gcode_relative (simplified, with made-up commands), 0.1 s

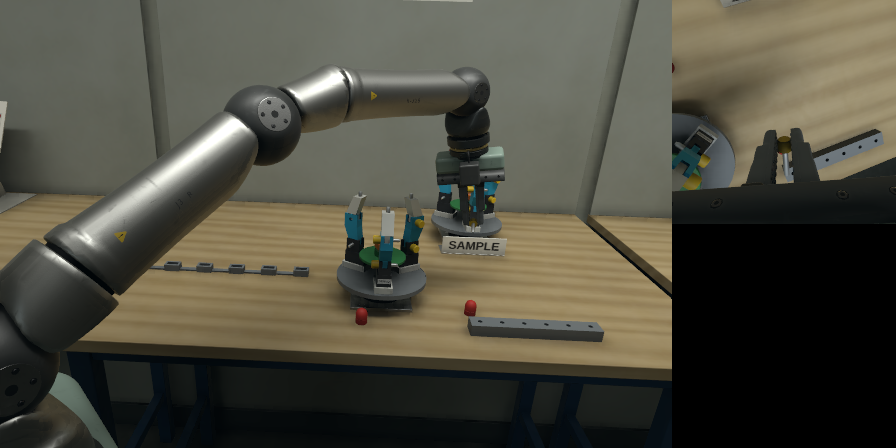R 767 -49 155, 17 -10 -98, 53 -83 18, 13. Base. Camera 19 -498 465, 63 68 -37, 74 -67 3

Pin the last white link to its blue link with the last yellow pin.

G91 G1 X-13.2 Y23.1 Z17.7 A1.4 B1.4 C-1.9 S0.0
